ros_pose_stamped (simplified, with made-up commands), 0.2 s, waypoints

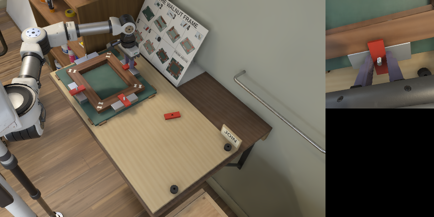R 761 250 64, 0 0 -100, -5 100 0, 25. Base. Camera 260 -658 1028, 39 49 -78, 82 -58 5
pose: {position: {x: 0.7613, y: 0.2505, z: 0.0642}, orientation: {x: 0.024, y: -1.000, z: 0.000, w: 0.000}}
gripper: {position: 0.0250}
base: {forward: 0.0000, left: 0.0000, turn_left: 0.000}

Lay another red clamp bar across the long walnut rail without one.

pose: {position: {x: 0.7612, y: 0.2503, z: 0.0642}, orientation: {x: 0.027, y: -1.000, z: 0.001, w: 0.001}}
gripper: {position: 0.0410}
base: {forward: -0.0004, left: 0.0000, turn_left: 0.000}
